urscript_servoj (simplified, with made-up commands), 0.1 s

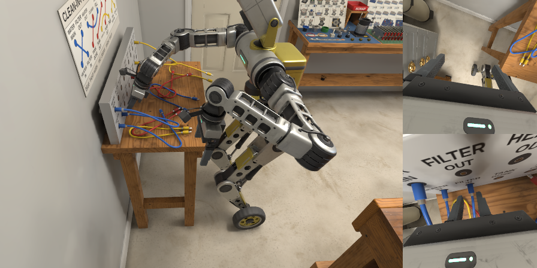R joints 85 10 -88 74 57 -79 71, 591 -13 898, 49 -4 -87, -8 -100 0, 30. L joints 116 91 -93 124 -83 100 -146, 337 380 1012, 20 0 -98, 0 -100 0, 110. Torso joints 355. Base. Camera 442 920 1590, -14 -71 -69, -99 15 4
right: servoj([1.4850, 0.1791, -1.5440, 1.2999, 0.9989, -1.3824, 1.2458])
right: rq_move(186)
left: servoj([2.0284, 1.5821, -1.6174, 2.1589, -1.4538, 1.7507, -2.5549])
left: rq_move(0)
set_torso([0.355])
set_base([0.000, 0.000, 0.0000])

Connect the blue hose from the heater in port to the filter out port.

right: servoj([1.3736, 0.1670, -1.3738, 1.2990, 0.8558, -1.4765, 1.1774])
left: servoj([2.0292, 1.5808, -1.6155, 2.1574, -1.4523, 1.7533, -2.5550])
set_torso([0.354])
set_base([0.000, 0.000, -0.0001])
